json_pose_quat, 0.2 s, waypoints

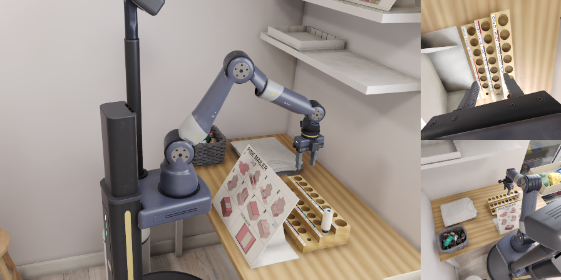R 526 -164 247, 0 0 -100, 100 -4 0, 56. Base. Camera -482 -1271 1034, 42 80 -44, 89 -45 4
{"arm": {"position": [0.526, -0.164, 0.247], "rotation": [0.003, 0.722, 0.692, 0.000], "gripper": 0.056}, "base": [0.000, 0.000, 0.000]}

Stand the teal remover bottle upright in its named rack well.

{"arm": {"position": [0.542, -0.041, 0.252], "rotation": [0.003, 0.711, 0.703, 0.002]}}
